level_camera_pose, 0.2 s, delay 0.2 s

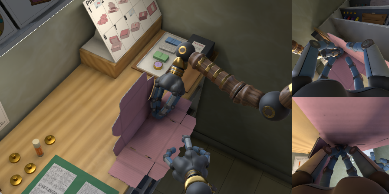R 93 1160 882, -38 68 -63, 36 -52 -77, 0, tips 0 -6 179, 9 3 180, -2 10 181, -11 1 179. L 186 1123 683, -3 51 86, 6 86 -50, 60, tips 0 40 179, 40 0 178, 0 -40 178, -40 0 179. Base. Camera 1983, 3 77 64, 100 -4 0
R523790470462568437536448423000t500500500i500500500m500500500r500500500 L547781421497551586506586450060t500500500i500500500m500500500r500500500 B500500500

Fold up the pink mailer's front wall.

R523791471463568437536448422000t500524483i463497472m502463472r534499475 L547789425494550586504587450060
